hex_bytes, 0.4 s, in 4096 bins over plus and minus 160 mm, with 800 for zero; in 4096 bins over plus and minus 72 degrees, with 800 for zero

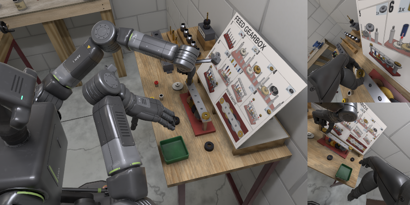R -64 571 423, 0 100 0, 99 0 14, 96, tips 15 -12 123, 21 106 124, 4 106 125, -13 107 122, -28 104 102. L 84 673 716, 0 100 0, -9 0 -100, 12, tips 14 -28 124, 17 -66 125, 6 -45 63, -10 -43 56, -22 -42 51. Base. Camera 782, -8 74 66, 99 10 0

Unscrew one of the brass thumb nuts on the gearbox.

8008008008008008000008008008008008008008008008008008008008008008007F97FE7F48087F47B4FFF8117FC807800800800800800800800800800800800800800800800
